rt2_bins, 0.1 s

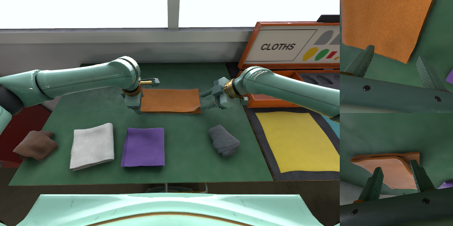R 511 -151 844, 21 57 -79, -97 6 -22, 50. L 502 133 839, 20 0 -98, -98 -1 -20, 76. Base. Head 0 57. Camera 170 0 1279, 54 0 -84, 0 -100 0

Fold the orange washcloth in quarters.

0 129 127 131 125 129 135 140 127 130 132 128 130 128 78 128 128 128 128 128
